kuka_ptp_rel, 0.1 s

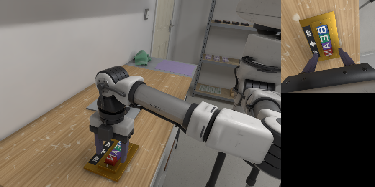R joints -58 96 84 107 82 94 77, 716 33 50, -1 0 -100, -80 60 0, 67. Torso joints 586. Camera 793 485 463, -28 -86 -43, -96 27 9

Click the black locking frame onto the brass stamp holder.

PTP_REL {A1 0.32, A2 0.93, A3 -0.93, A4 -0.25, A5 -1.15, A6 0.65, A7 -1.29}
